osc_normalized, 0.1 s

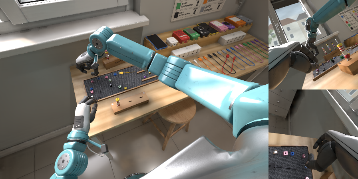R 646 -60 71, -1 -1 -100, 74 68 -1, 11, tips 18 28 106, 18 66 108, 6 43 74. L 485 -26 59, 65 -49 -59, -60 15 -78, 2, tips 15 -38 124, 21 -55 125, 4 -56 125. Base. Camera 166 -36 523, 52 -29 -80, -49 -87 0

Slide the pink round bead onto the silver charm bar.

[0.007, 0.002, -0.004, 0.000, 0.000, 0.000, 0.76, 0.000, 0.000, 0.000, 0.000, 0.000, 0.000, 0.000, 0.000, 0.000, 0.000, 0.000, 0.000, 0.000, 0.000, 0.000, 0.95, 0.000, 0.000, 0.000, 0.000, 0.000, 0.000, 0.000, 0.000, 0.000, 0.000, 0.000, 0.000]
